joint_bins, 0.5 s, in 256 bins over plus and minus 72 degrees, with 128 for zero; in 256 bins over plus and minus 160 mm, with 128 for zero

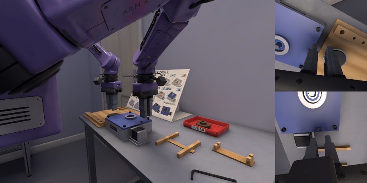R joints 124 34 56 116 -46 -80 -5, 427 -106 92, 0 0 -100, 99 11 0, 18. L joints 144 18 42 123 -34 -58 97, 377 79 93, 0 0 -100, -24 97 0, 18. Torso joints 673. Base. Camera 86 -498 253, 61 78 -14, 79 -61 -2

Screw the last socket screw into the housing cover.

108 128 148 119 124 110 33 50 147 104 120 132 162 146 202 50 128 128 128 128
